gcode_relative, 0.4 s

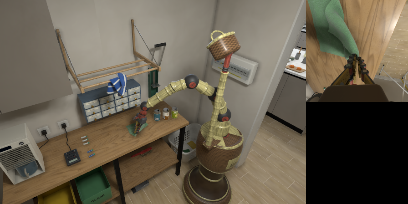R 411 631 964, 11 28 -95, -98 -13 -15, 3. Camera -699 1148 2130, 70 -43 -57, -53 -85 0

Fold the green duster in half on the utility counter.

G91 G1 X-25.7 Y-0.5 Z-26.4 A-1.7 B-1.5 C0.7 S0.1
